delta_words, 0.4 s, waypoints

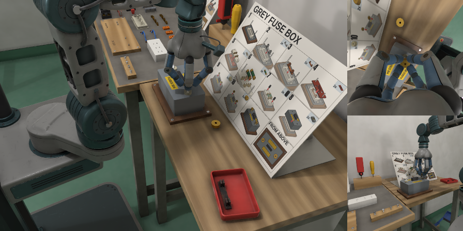R 39 515 743, 0 100 0, -100 0 1, 19, tips 0 -19 156, 19 0 156, 0 19 156, -19 0 157. Base. Camera 633, 0 65 76, 100 0 0

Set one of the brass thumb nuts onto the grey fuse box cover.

R right 2 down 3 near 1 tipaway 0 close 15t500507497i487500494m500489494r515499492 B500500500
